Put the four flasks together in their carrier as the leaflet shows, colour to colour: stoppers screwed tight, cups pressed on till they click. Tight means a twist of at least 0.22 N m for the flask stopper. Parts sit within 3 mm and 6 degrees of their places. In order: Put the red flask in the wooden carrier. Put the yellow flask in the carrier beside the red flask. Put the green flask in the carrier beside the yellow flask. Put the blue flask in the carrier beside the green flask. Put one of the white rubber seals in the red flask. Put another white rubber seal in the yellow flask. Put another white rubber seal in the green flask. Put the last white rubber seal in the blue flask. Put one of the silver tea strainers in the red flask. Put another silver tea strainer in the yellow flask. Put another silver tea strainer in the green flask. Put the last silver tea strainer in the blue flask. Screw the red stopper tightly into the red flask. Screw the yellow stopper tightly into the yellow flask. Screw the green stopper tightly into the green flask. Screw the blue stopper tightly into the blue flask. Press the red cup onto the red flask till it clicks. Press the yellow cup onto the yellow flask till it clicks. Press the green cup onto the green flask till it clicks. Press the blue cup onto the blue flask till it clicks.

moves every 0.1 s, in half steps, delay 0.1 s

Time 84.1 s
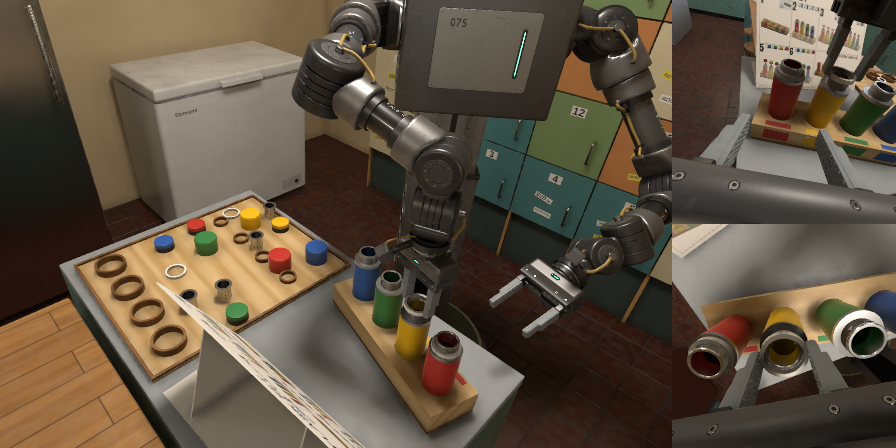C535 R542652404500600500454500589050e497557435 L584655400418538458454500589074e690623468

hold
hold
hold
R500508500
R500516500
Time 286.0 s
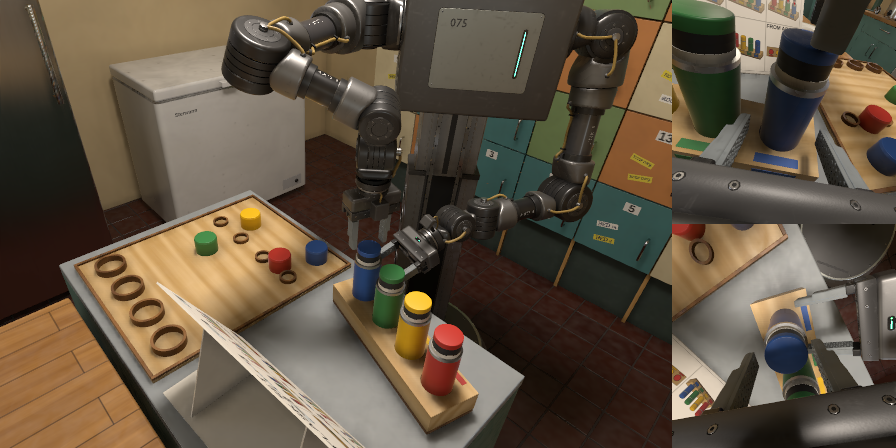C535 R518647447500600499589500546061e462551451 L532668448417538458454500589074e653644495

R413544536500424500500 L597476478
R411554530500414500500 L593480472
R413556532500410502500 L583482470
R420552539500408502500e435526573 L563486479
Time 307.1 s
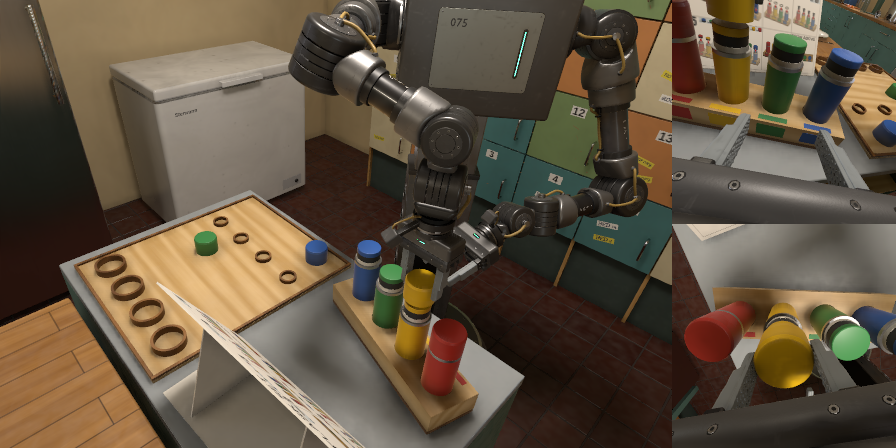C535 R542641404500600500433500574059e496547435 L558662441417537458454500589074e677638491

hold
hold
R500508500
R500516500
R500528500
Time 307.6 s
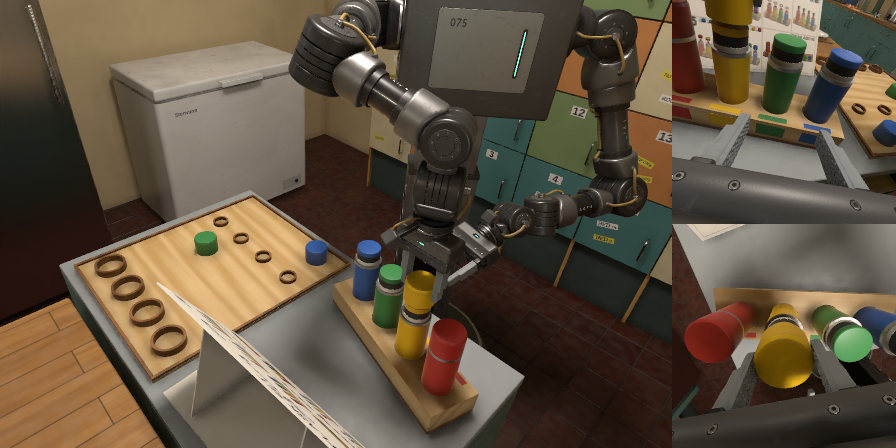C535 R542642404500600500433500574059e496548435 L558662441417537458454500589074e677638491

R500534500
R500534500
R500528500
R500524500
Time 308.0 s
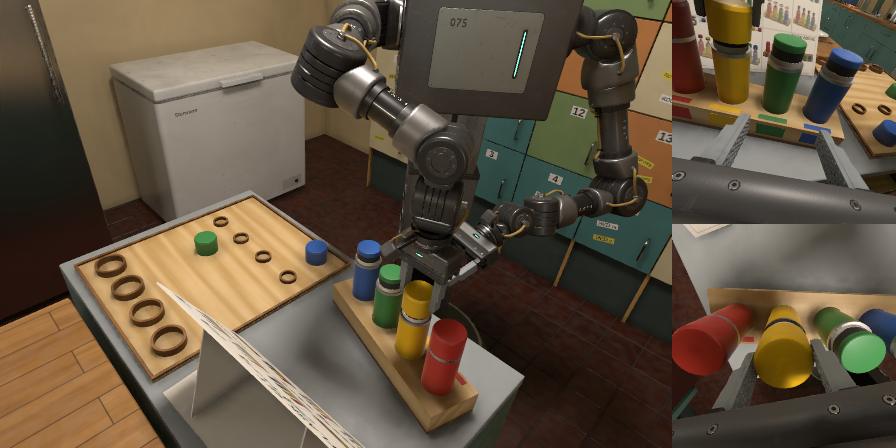C535 R542649404500600500433500574059e497552435 L558662441417537458454500589074e677638491

R500522500
R500520500
R500518500
R500518500
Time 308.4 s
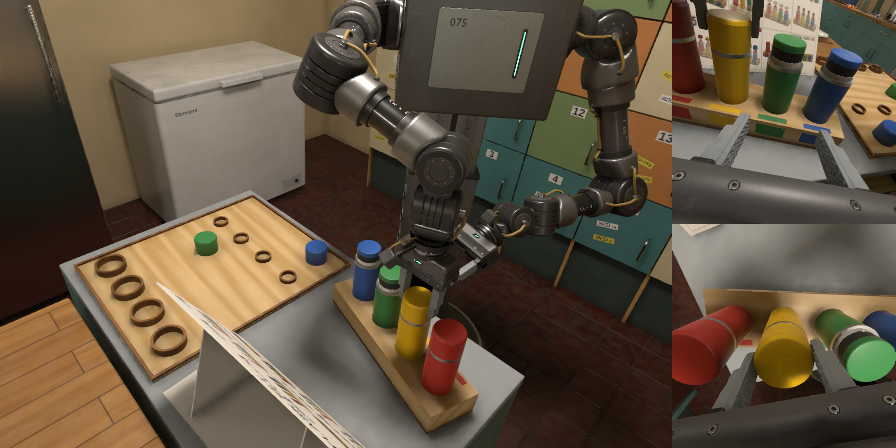C535 R542651404500600500433500574059e498554435 L558662442417537458454500589074e677638491

R500516500
R500508500
R500498500
R500488500
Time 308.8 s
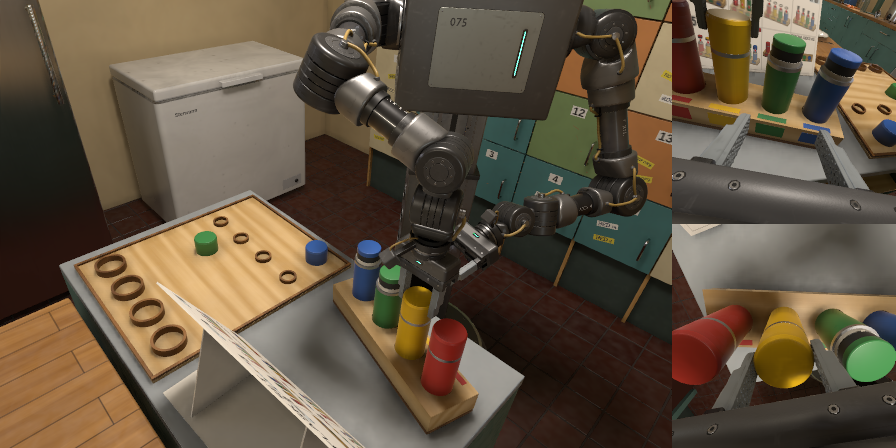C535 R542651404500600500433500574059e498554435 L558662441417537458454500589074e677638491

R500482502
R500482502
hold
hold
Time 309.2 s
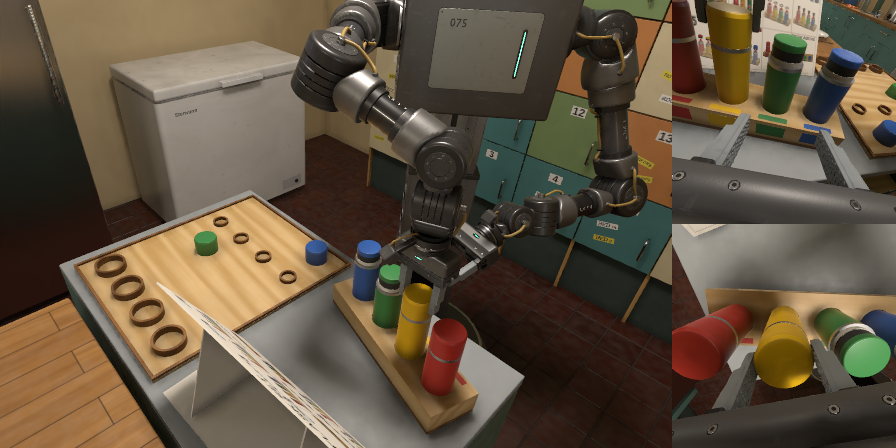C535 R542649404500600500433500574059e497553435 L558662441417537458454500589074e677638491

hold
R500504500
R500508500
R500510502
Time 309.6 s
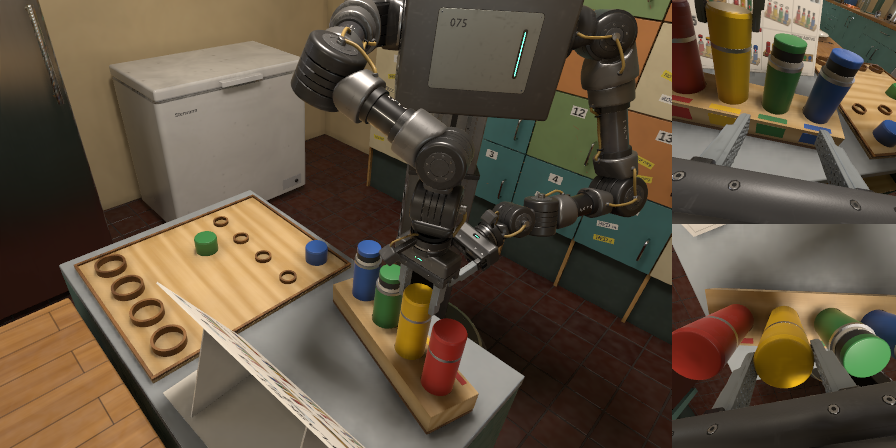C535 R542650404500600500433500574059e497553435 L558662441417537458454500589074e677638491

R500508500500500500514
R500506500500500500511
hold
hold
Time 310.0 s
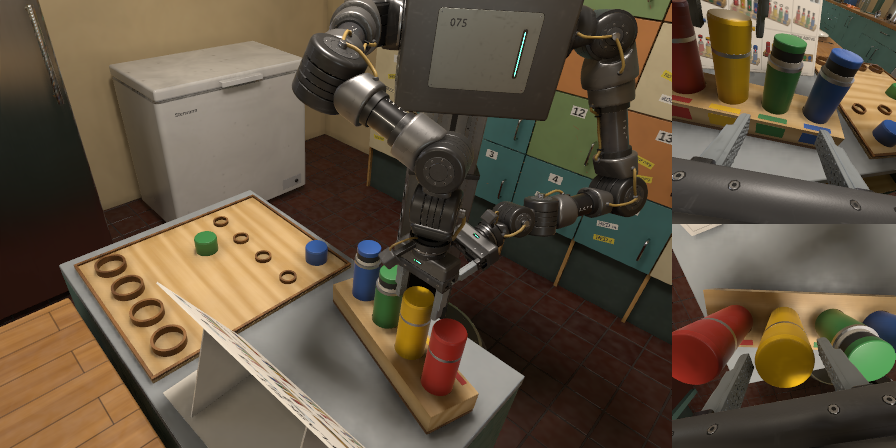C535 R542651404500600500433500574073e497554435 L558662441417537458454500589074e677638491

R500498502
R500482502
R498464502
R490454506
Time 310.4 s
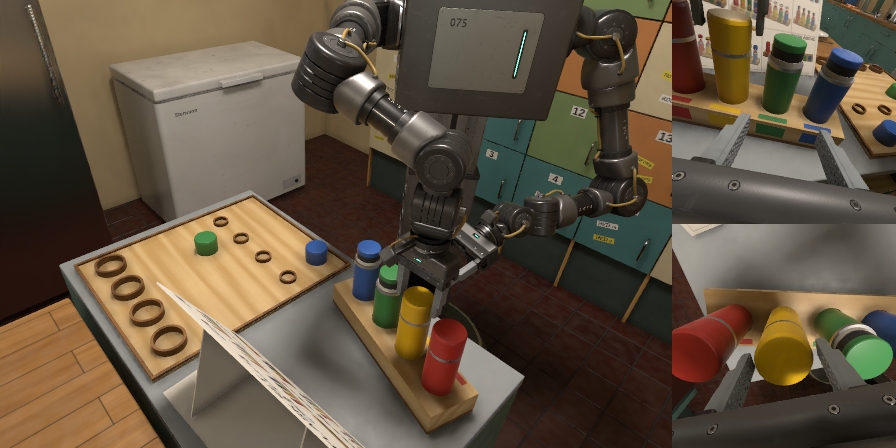C535 R542648404500600500433500574070e497552435 L558662441417537458454500589074e677638491

R477456517
R452464536
R426472551
R411484564e400480538
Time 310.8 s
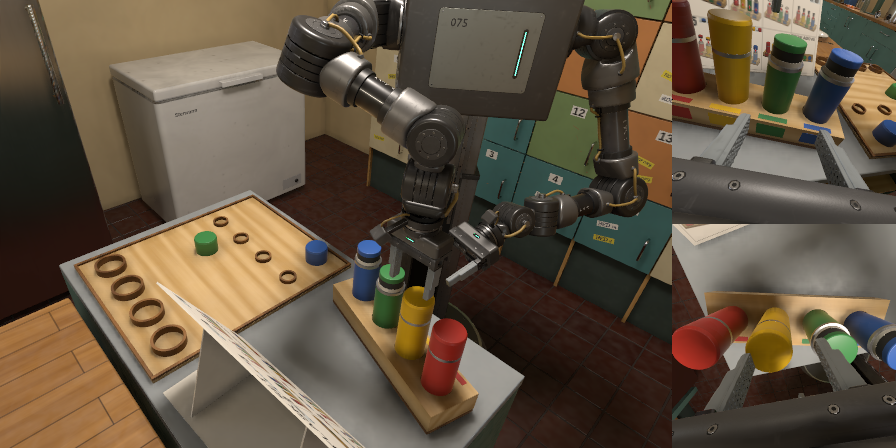C535 R536641408500600499433500574070e491548437 L559662441417537458454500589074e677638491

R405492570e402482544
R405500572e402492550
R405506570
R405516570
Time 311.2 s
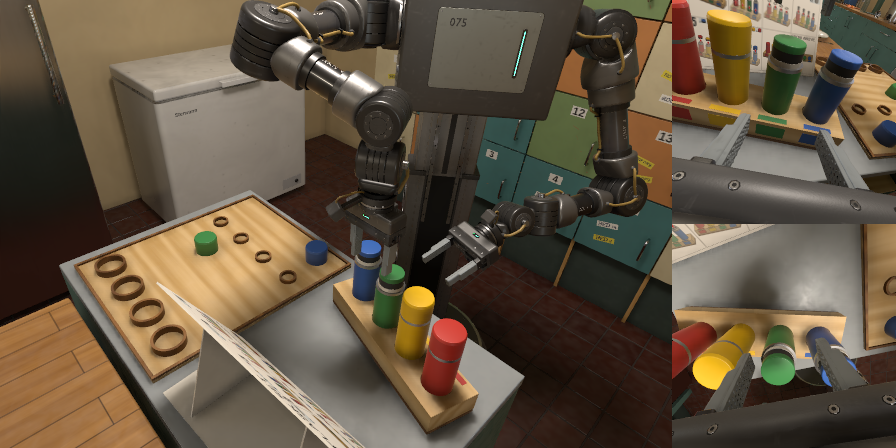C535 R515640423500600499433501574070e466545448 L558662441417537458454500589074e677638491

R405520570
R407526570
R409530568
R409534568e425516579
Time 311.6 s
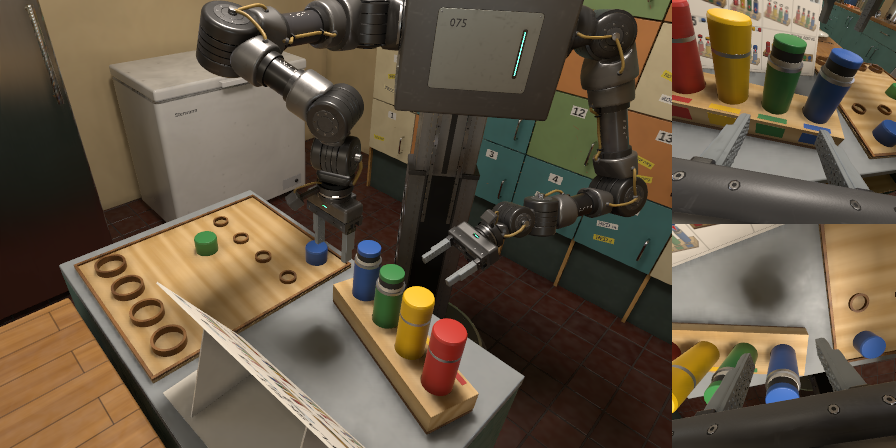C535 R497645437500600500433500574070e449549462 L558662441417537458454500589074e677638491

R409536568
R409536566
R409536566
R409538568
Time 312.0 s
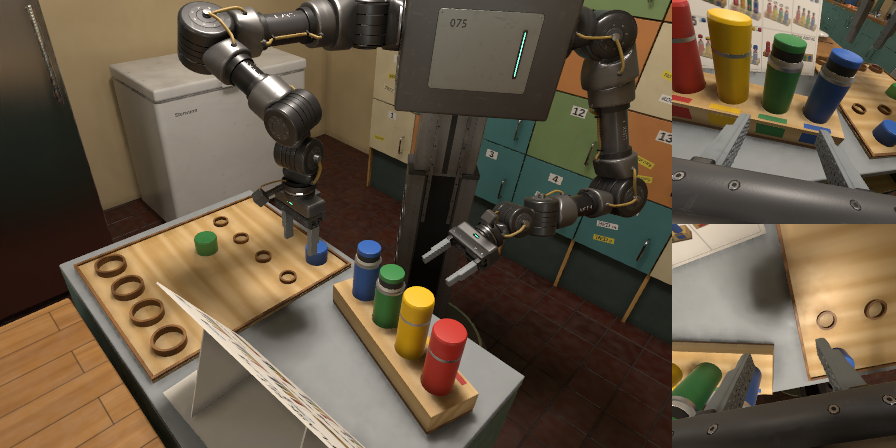C535 R479652450500600500433500574070e436552479 L558662441417537458454500589074e677639491

R409536568
R409534568
R409534568
R409534568
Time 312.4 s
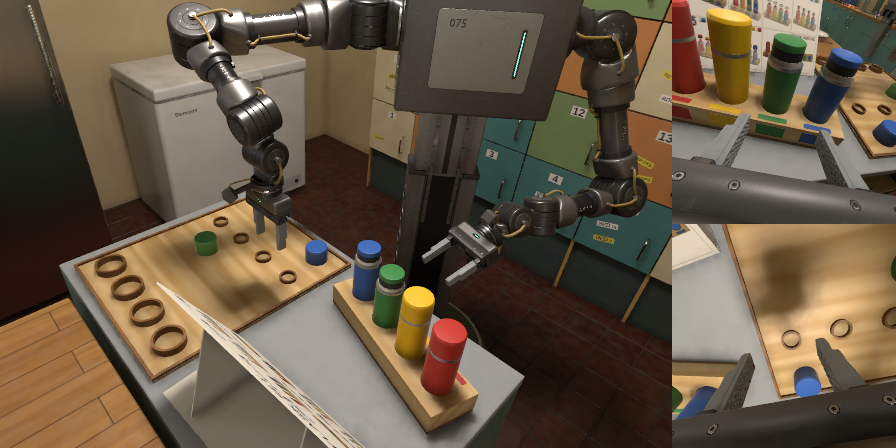C535 R462659463500600500433500574070e427556500 L558662441417537458454500589074e677639491

R409532568
R407530568
R407530568
R407530568
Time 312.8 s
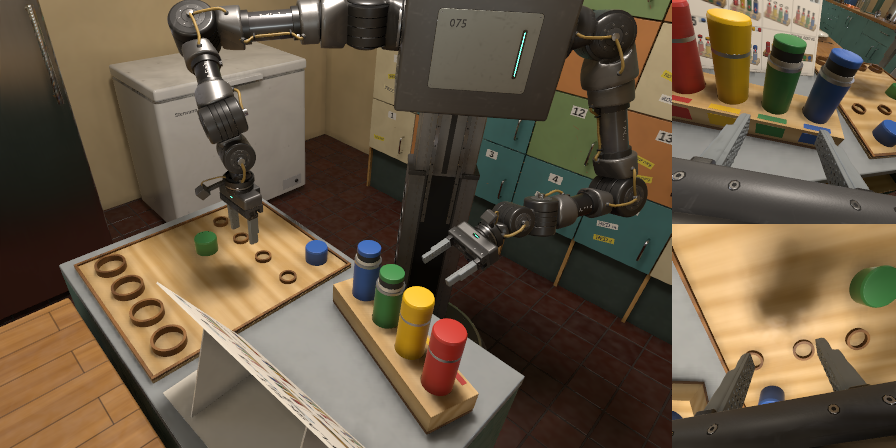C535 R444665476500600500433500574070e423557519 L558662441417537458454500589074e677639491

R409532568
R411534568
R415534564
R424534555
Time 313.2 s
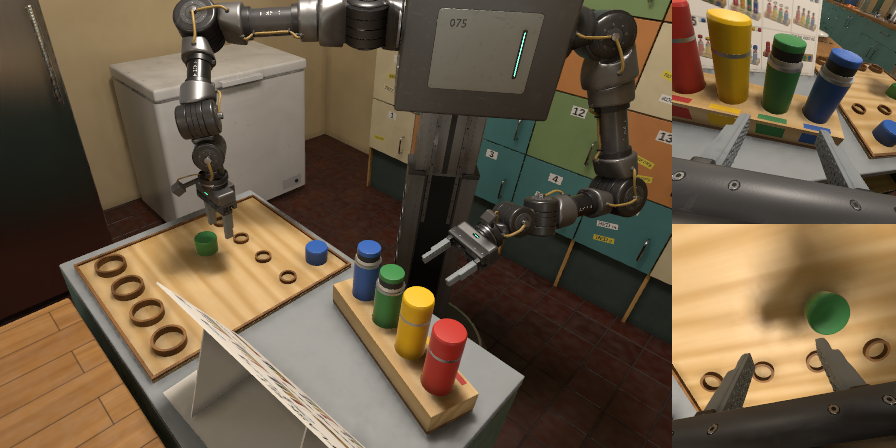C535 R426672489500600500433500574070e423557531 L558662441417537458454500589074e677639491

R440532543
R459530530
R477526517
R490516506
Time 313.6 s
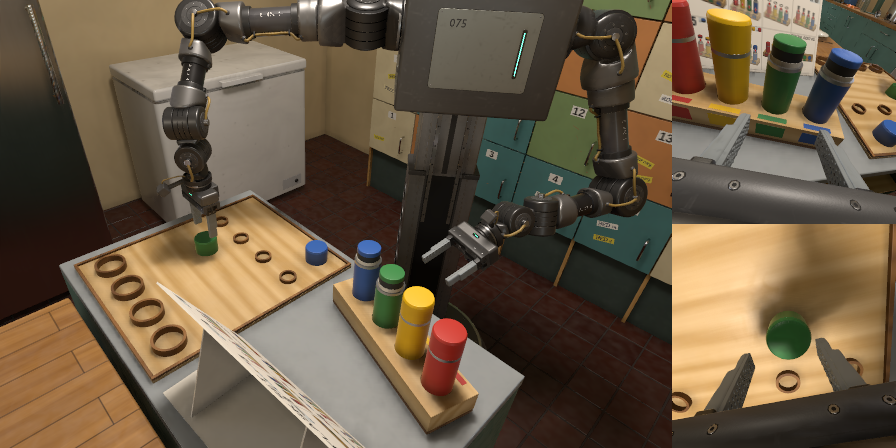C535 R417678496500600500433500574070e423558532 L558662441417537458454500589074e677639491

hold
hold
hold
R500512500
R500526500
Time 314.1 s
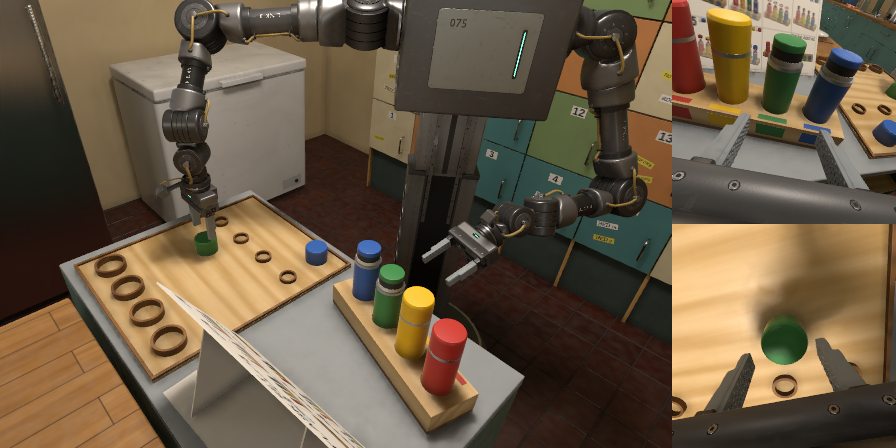C535 R417679496500600500433500574070e423558531 L558662441417537458454500589074e677639491

R500538500
R500540500
R500536502e503524476
R500528502e503520488
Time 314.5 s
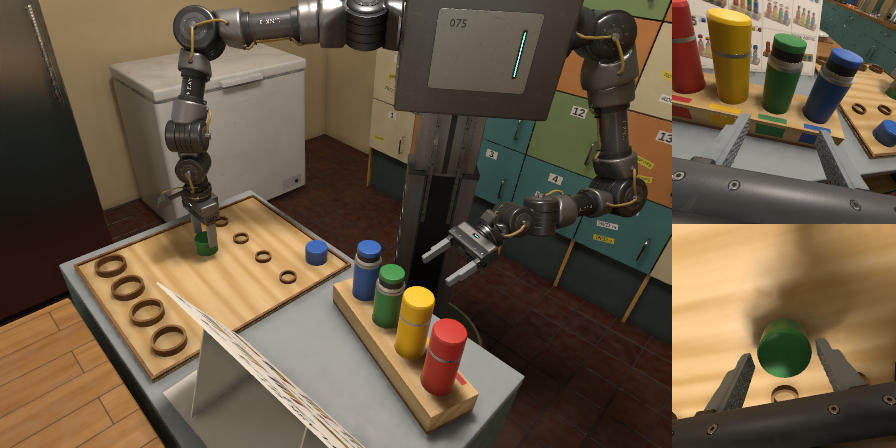C535 R417687496500600500433500574070e423562525 L558662441417538458454500589074e677639491

R500516500
hold
hold
R500500500500498500460
R500500502500498500460
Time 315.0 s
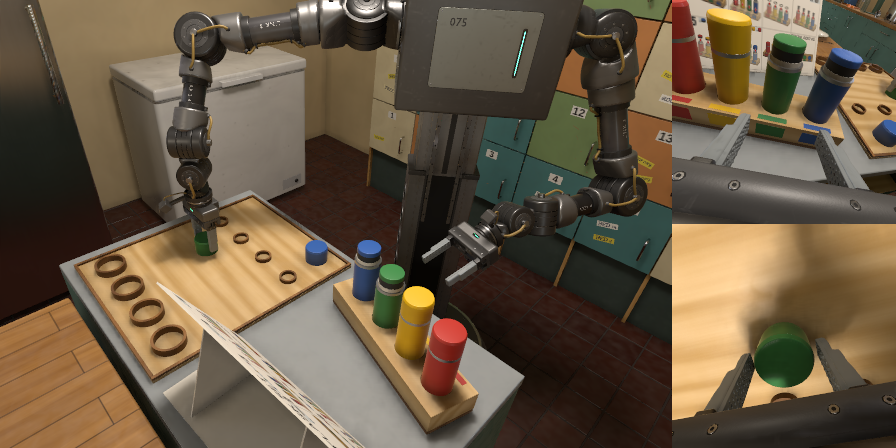C535 R417689496500600500433500574070e423564525 L558662441417537458454500589074e677638491

R500500502500500500460
R500498500500500500460
R500498500500500500490
R502500500500500500490
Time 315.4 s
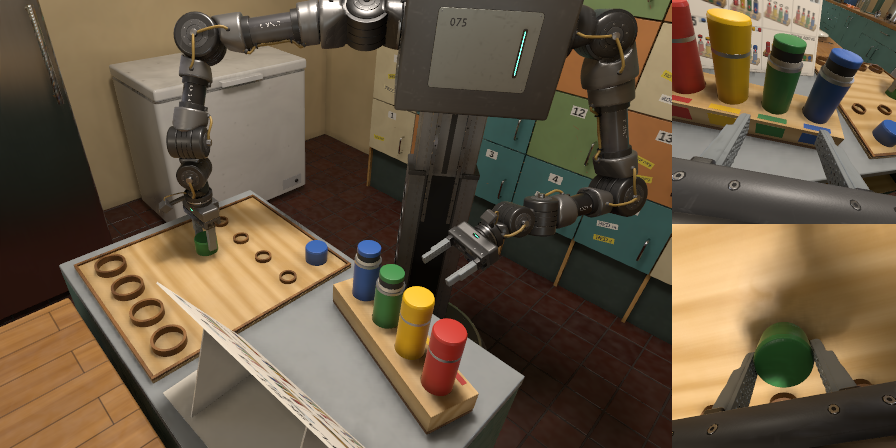C535 R416689496500600500432500574059e423564525 L558662441417537458454500589074e677638491

R502496500500500500490
R500478500
R500456500
R500442500
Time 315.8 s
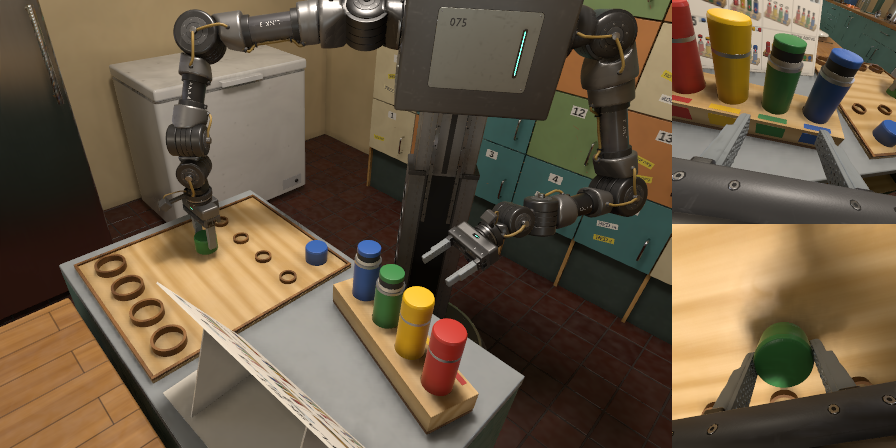C535 R416685496500600500432500574059e423561527 L558662441417538458454500589074e677638491

R502440500
R500458500
R500482500
hold
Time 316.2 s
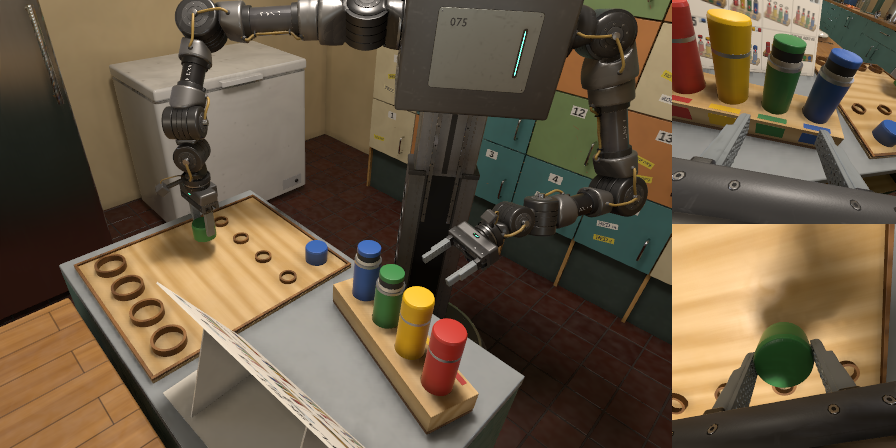C535 R417677496500600500432500574059e423557533 L559662441417537458454500589074e677638491

hold
hold
R516492491
R533484481
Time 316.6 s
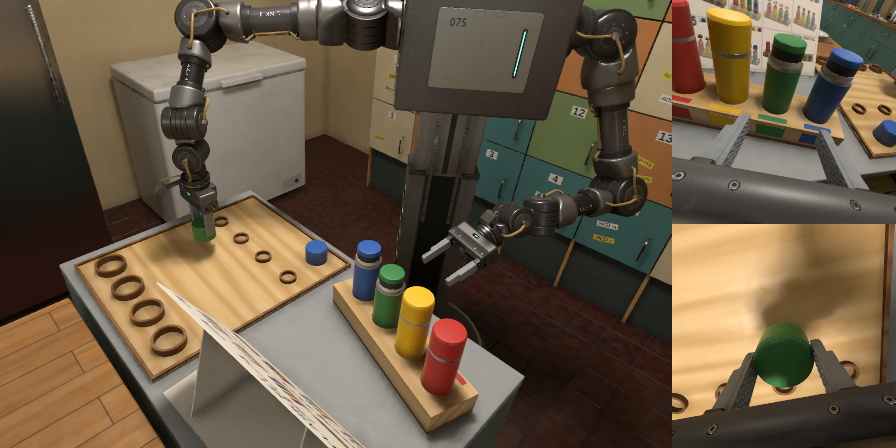C535 R417677496500600500432500573059e423557533 L558662441417537458454500589074e677638491

R557476466
R574470455
R590462446
R596458444
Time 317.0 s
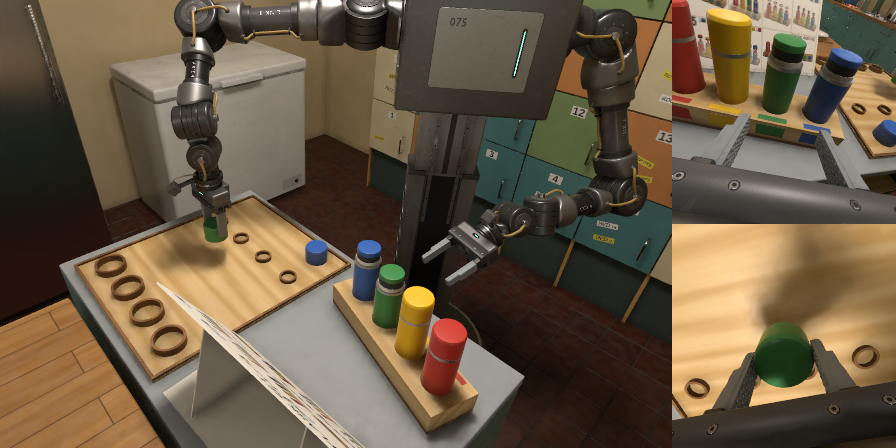C535 R430671488500600500432500574059e423557531 L558662441417537458454500589074e677638491

R600458442
R600458440
R600458440e507510422
R598458440e510504411
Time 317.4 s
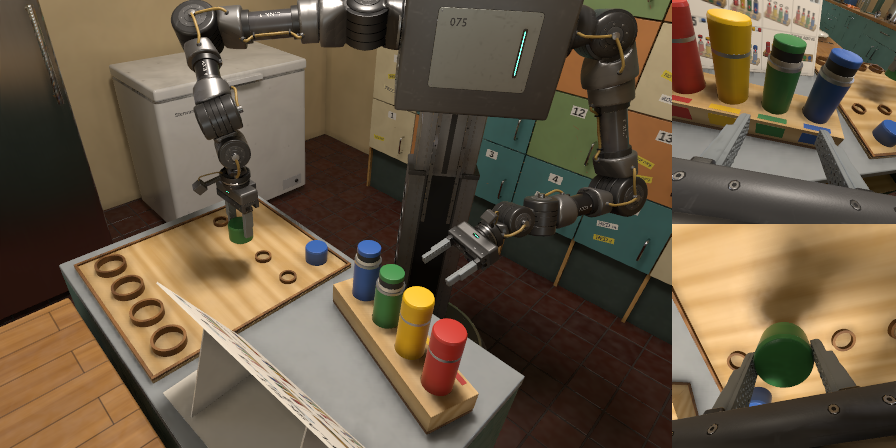C535 R450663476500600500432500574059e423559520 L558662441417537458454500589074e677638491

R598456440
R596456442
R598454440
R596454440e539492384
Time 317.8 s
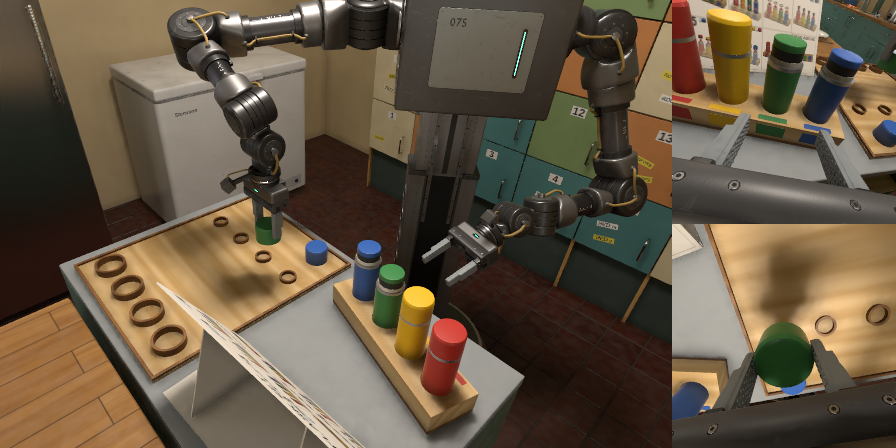C535 R468654465500600500432500574059e427559501 L558662441417537458454500589074e677638491

R595452438e549470376
R593452438e555450378
R593450438e565444381 Le500500498
R595450438e577440387
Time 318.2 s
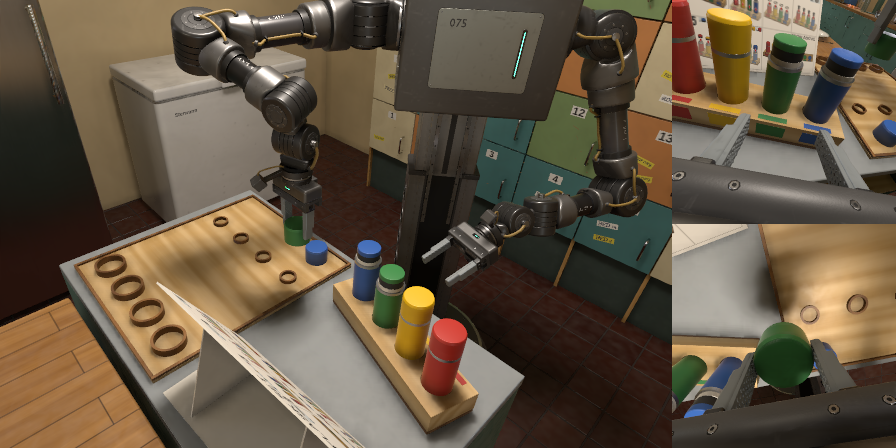C535 R486645452500600500432500574059e437552477 L558662441417537458454500589074e677638491

R595456436e582448396
R595464436e586458406
R597472434e590478414
R599482436e591488422
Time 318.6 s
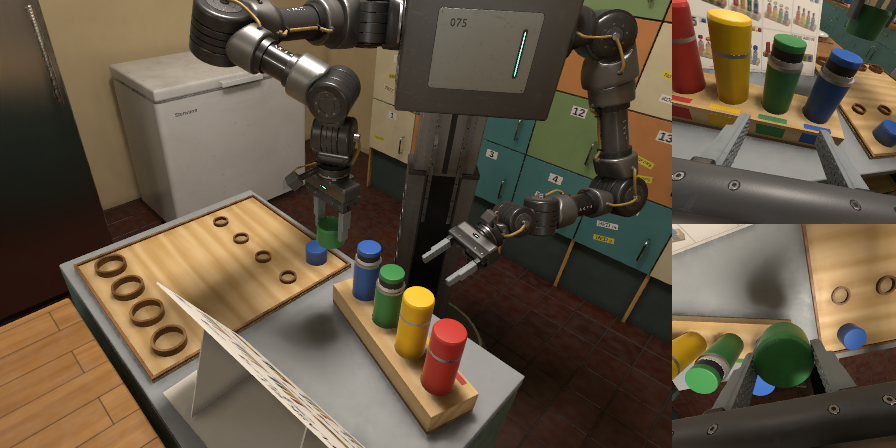C535 R505637440500600500432500574059e453543458 L558662441417537458454500589074e677638491

R603490436
R602500440
R592508448
R574516459
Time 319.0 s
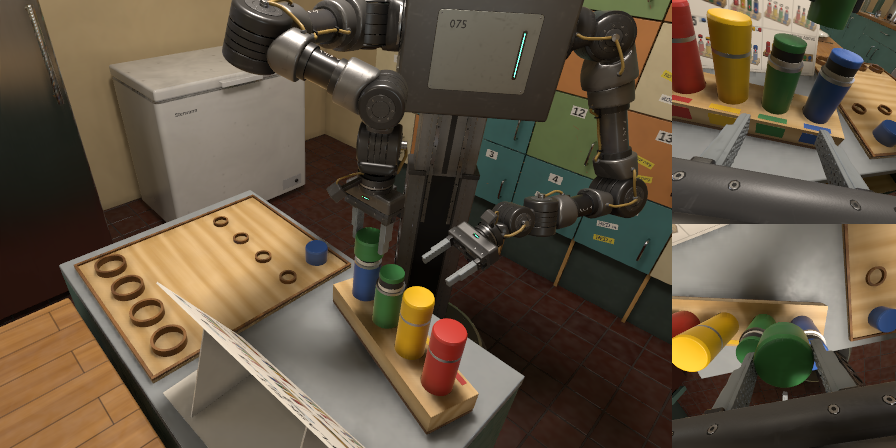C535 R524637428500600500432500574059e472544445 L559662441417537458454500589074e677639491

R551520472
R531520483
R514514491
hold
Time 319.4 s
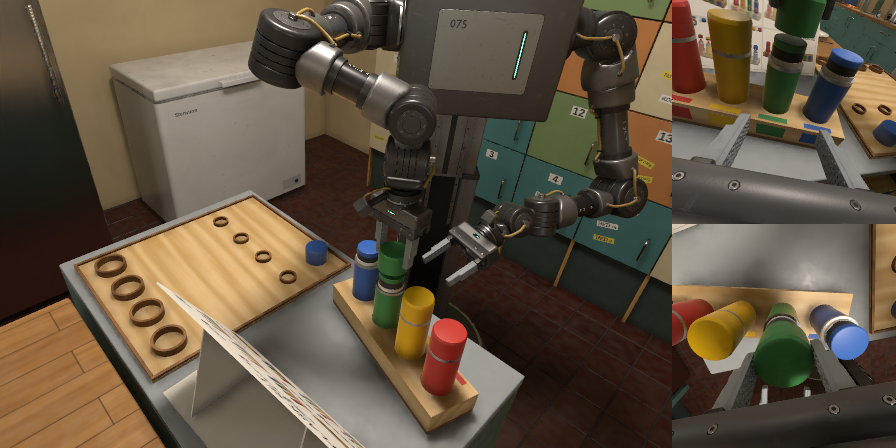C535 R532640424500600500432500574059e479547441 L558662441417537458454500589074e677639491

hold
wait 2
R498502500
R498506502
R498512502
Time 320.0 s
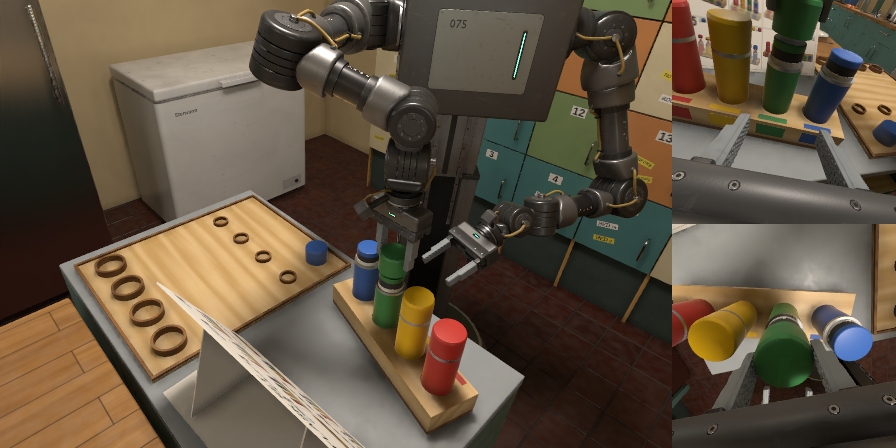C535 R532641424500600500432500574059e479547441 L558662441417537458454500589074e677639491

R500518502
R500526500
R500534500
R500532500500502500500
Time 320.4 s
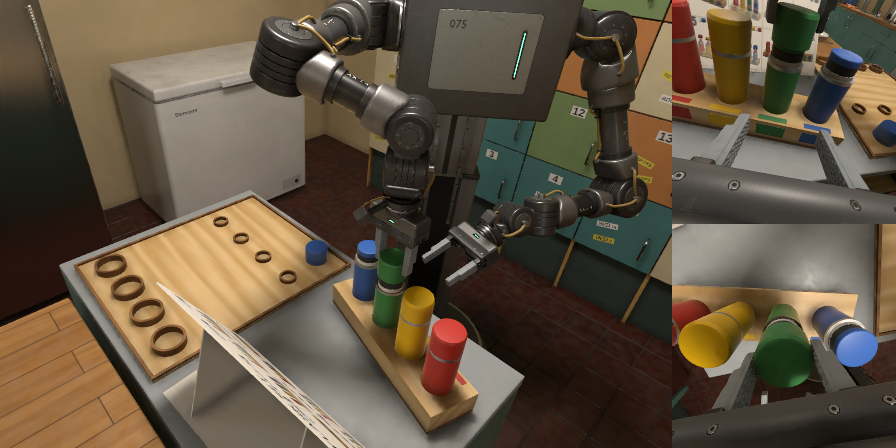C535 R531646424500600500432500574059e479551441 L558662441417537458454500589074e677639491

R500528500
R500524500e506510498
R500522500
R500520500
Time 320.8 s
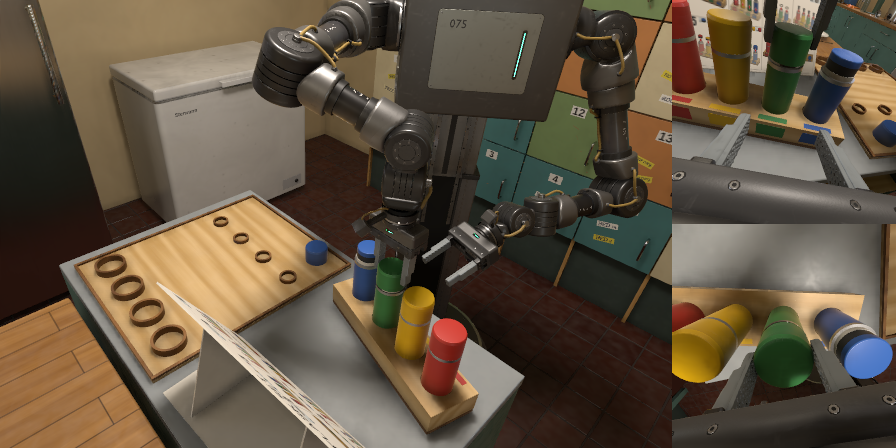C535 R532651424500600500433500574059e480554440 L558662441417537458454500589074e677639491

R500518502
R500520502
R498516500
R498508500
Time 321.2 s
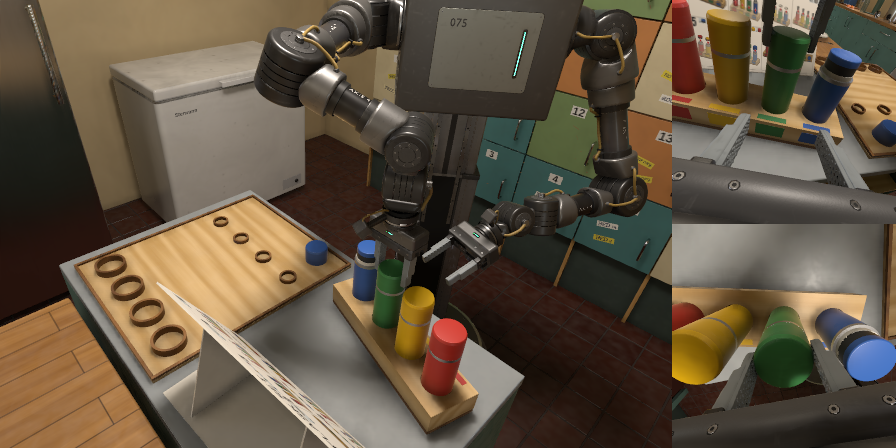C535 R532651424500600500433500574059e481554440 L559662442417537458454500589074e677639491

R498498500
R498488502
R500482502
R500482502
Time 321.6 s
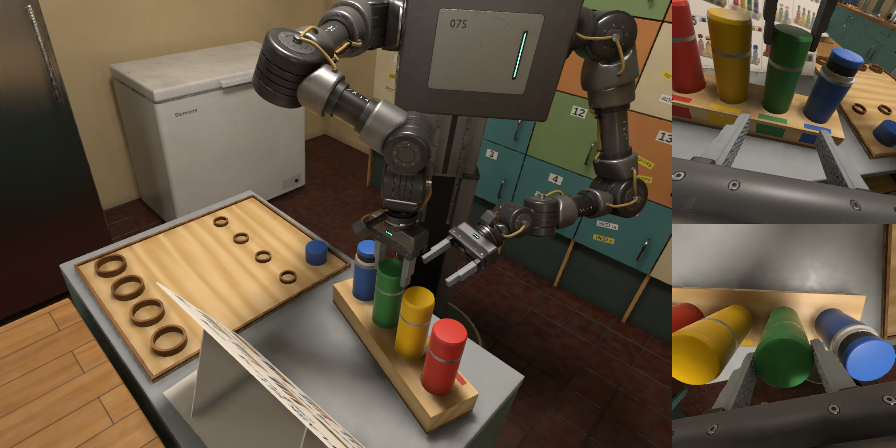C535 R531650424500600500433500574059e480553441 L558662441417538458454500589074e677639491

hold
hold
hold
R500504500
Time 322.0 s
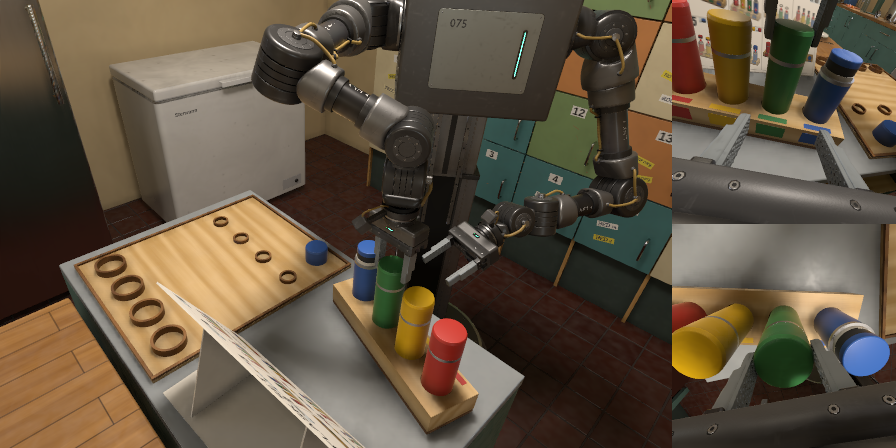C535 R531649424500600500433500574059e480552441 L558662441417537458454500589074e677639491

R500510500
R502512502
R500508500500500500514
R500504500500500500511
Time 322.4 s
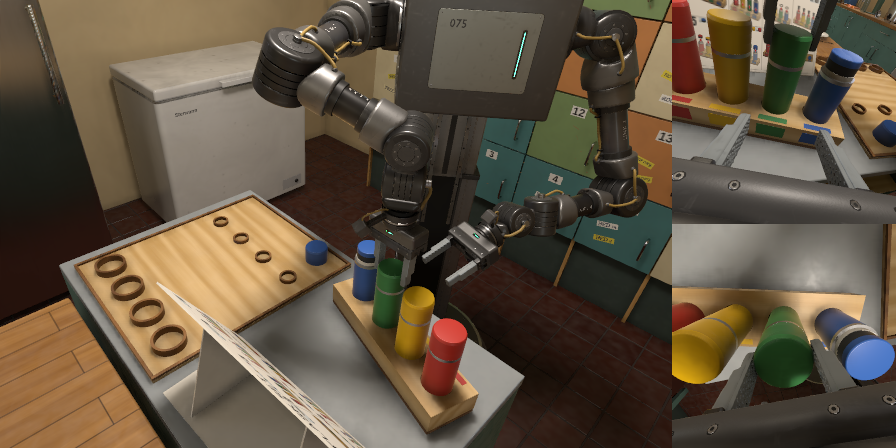C535 R532651424500600500433500574059e480554441 L558662441417537458454500589074e677639491

hold
R500500502
R500498502
R500484502
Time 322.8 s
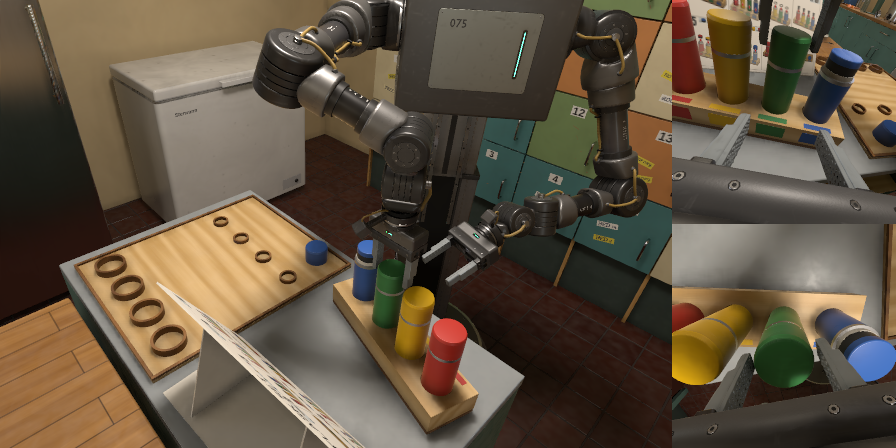C535 R531651424500600500433500574070e480554441 L558662441417537458454500589074e677639491

R500466502
R494458508
R485460519
R464466542
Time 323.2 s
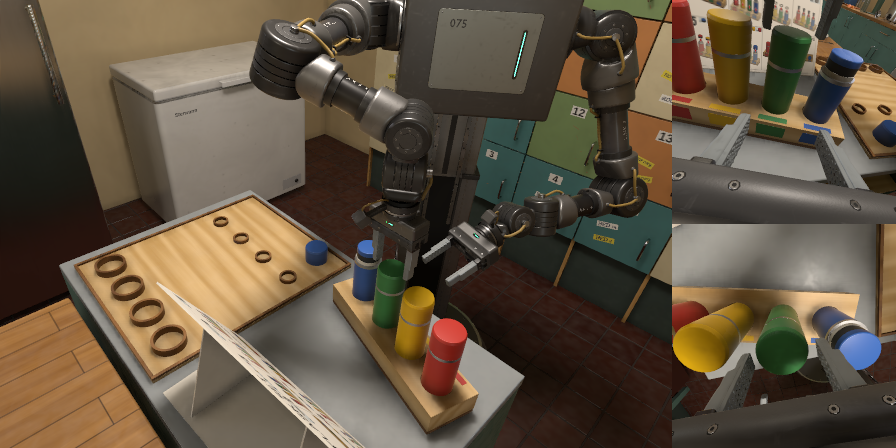C535 R530644426500600500433500574070e478549442 L559662441417537458454500589074e677639491

R445470560
R425478577e424478545
R413488582
R407502580
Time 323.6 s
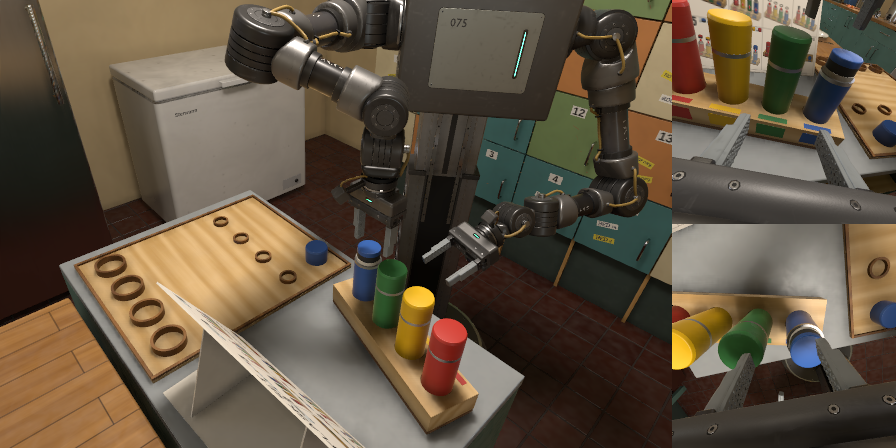C535 R517639439500600499433501574070e464545450 L558662441417537458454500589074e677638491

R405520576
R409538570
R415556566
R433574565
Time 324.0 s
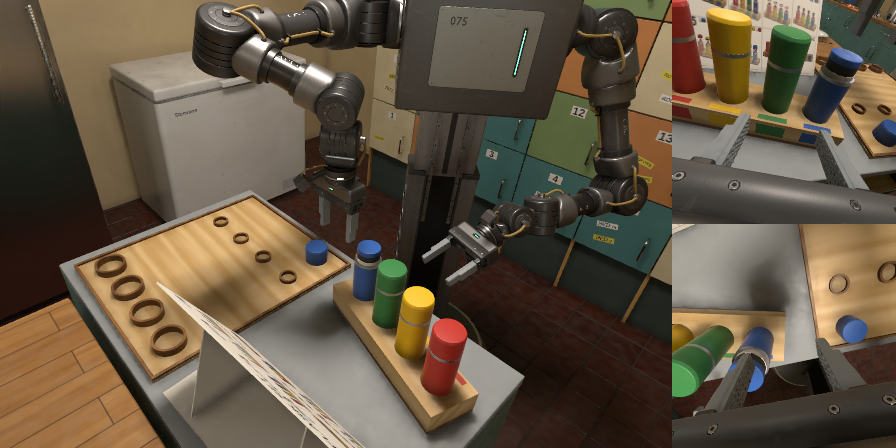C535 R500646453500600500433500574070e446551465 L558662441417537458454500589074e677638491

R447586566
R465588576e472564549
R478584585
R492574594
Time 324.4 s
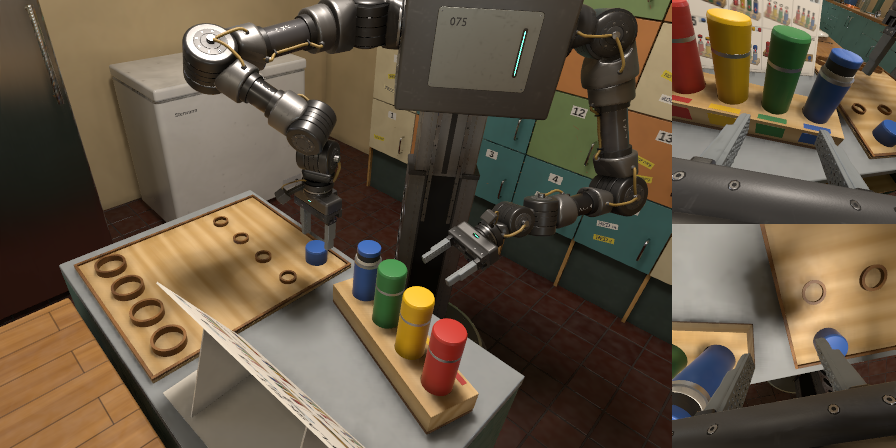C535 R492663467500600500433500574070e439563475 L558662441417538458454500589074e677638491

R496568600
R500558592
R499548578
R502538554
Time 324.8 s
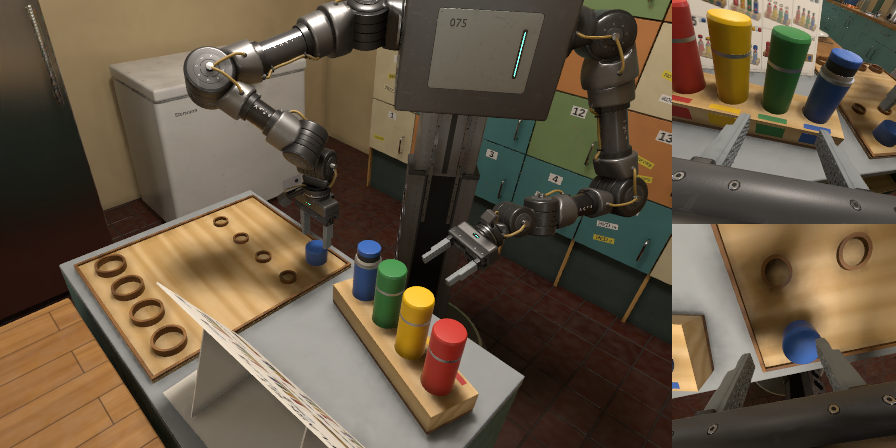C535 R492674485500600500433500574070e436575485 L558662441417537458454500589074e677638491

R501530532
R503518512
R500506504
hold
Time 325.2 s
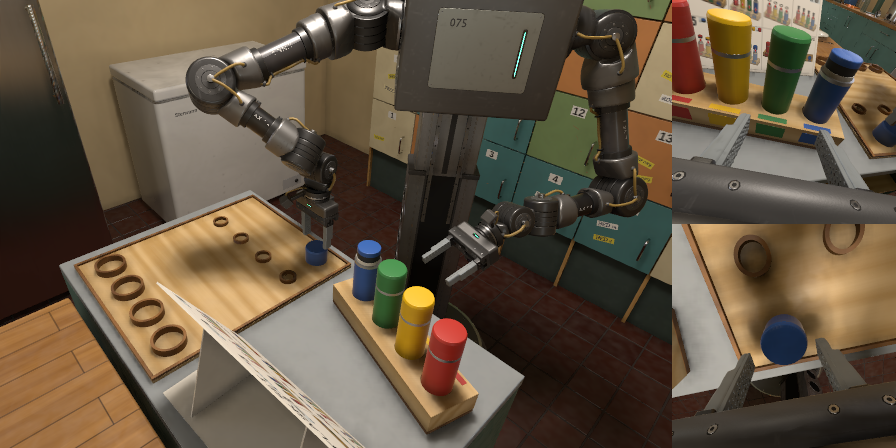C535 R492679489500600500433500574070e436578488 L558662441417537458454500589074e677638491

hold
hold
R500514500
R500528500e508512496
R500540502e510520498
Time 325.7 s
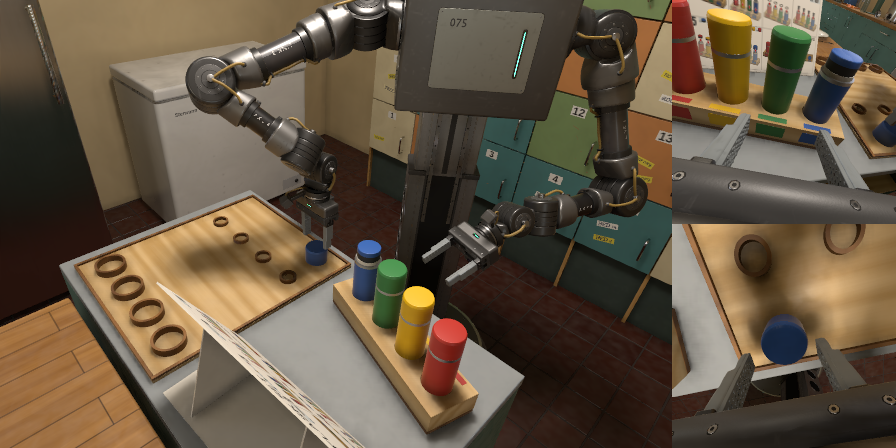C535 R492680489500600500433500574070e436579488 L558662441417537458454500589074e677638491

R500540500e508520500
R500536502e506522506
R500528500e504516504
R500516500e502510504
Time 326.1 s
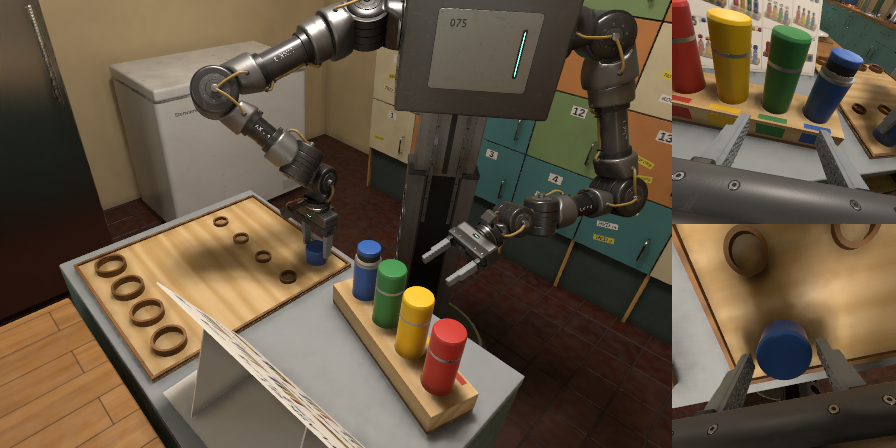C535 R492687489500600500433500574070e437582488 L558662441417537458454500589074e677638491

Re502504502
hold
R500498500500500500460
R500500500500500500460
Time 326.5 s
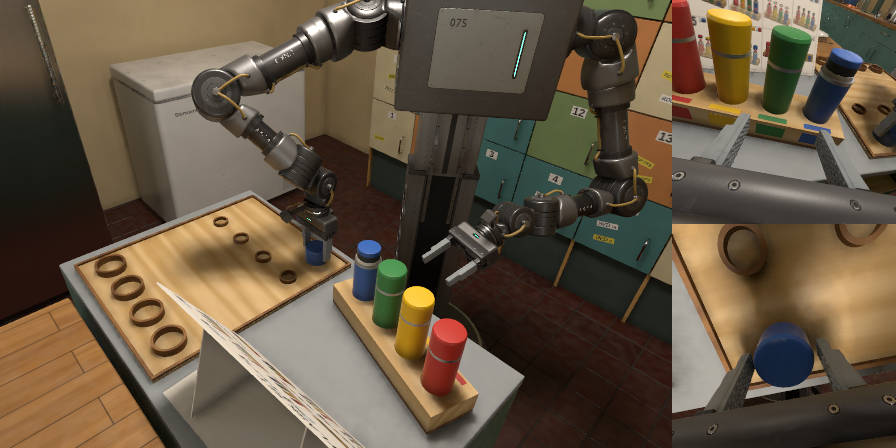C535 R492689489500600500433500574070e437584488 L558662441417537458454500589074e677638491

R500500500500500500460
R500500500500500500460
R500496500500500500490
R500478500500500500490
